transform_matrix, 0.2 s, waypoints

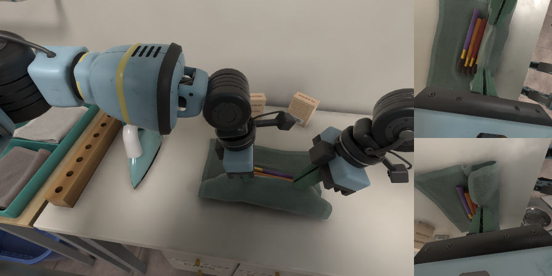R 444 -156 897, 0 35 -94, -100 0 0, 3. L 445 -43 897, 0 -30 -95, -100 0 0, 4. Base. Head 9 49. Camera 200 12 1284, 65 10 -75, 15 -99 0
right matrix: 0.000 -1.000 0.003 0.444 -0.936 0.002 0.353 -0.156 -0.353 -0.003 -0.936 0.897; gripper: 0.003
left matrix: 0.000 -1.000 0.001 0.445 -0.955 0.000 -0.297 -0.043 0.297 -0.001 -0.955 0.897; gripper: 0.004
base: 0.000 0.000 0.000
head: 0.151 0.849

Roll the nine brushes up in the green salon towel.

right matrix: -0.001 -1.000 0.002 0.462 -0.937 0.002 0.350 -0.157 -0.350 -0.001 -0.937 0.895
left matrix: -0.003 -1.000 -0.002 0.463 -0.956 0.003 -0.295 -0.042 0.295 0.001 -0.956 0.895; gripper: 0.000
head: 0.154 0.849
